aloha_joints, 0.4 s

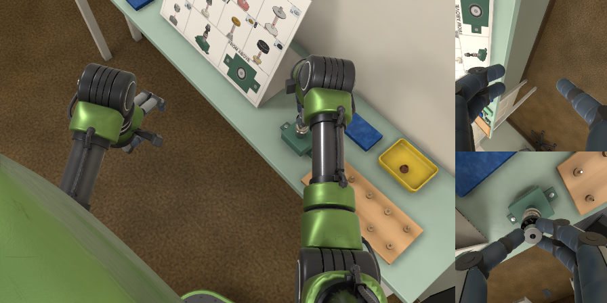R joints -24 17 77 12 -56 161, 579 26 1002, -1 -1 -100, -76 -65 1, 11, tips 0 -15 144, 12 14 146, -12 13 146. L joints 12 -20 124 -8 -108 -17, 393 299 1046, 57 7 -82, -82 10 -56, 60, tips 0 39 146, 12 -38 146, -12 -38 146. Torso joints 845. Base. Camera 71 -118 1867, 36 26 -89, 48 -88 -6
[0.216, -0.347, 2.168, -0.147, -1.885, -0.293, 0.47, 0.000, 0.039, 0.146, 0.012, -0.038, 0.146, -0.012, -0.038, 0.146, -0.423, 0.293, 1.351, 0.212, -0.985, 2.806, 0.09, 0.000, -0.015, 0.144, 0.012, 0.014, 0.146, -0.012, 0.013, 0.146, 0.845, 0.000, 0.000, 0.000]

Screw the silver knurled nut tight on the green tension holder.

[0.217, -0.346, 2.168, -0.147, -1.885, -0.293, 0.48, 0.000, 0.040, 0.146, 0.012, -0.039, 0.147, -0.012, -0.039, 0.147, -0.366, 0.339, 1.286, 0.533, -1.168, 2.216, 0.16, 0.000, -0.021, 0.145, 0.012, 0.019, 0.146, -0.012, 0.018, 0.146, 0.845, 0.000, 0.000, 0.000]
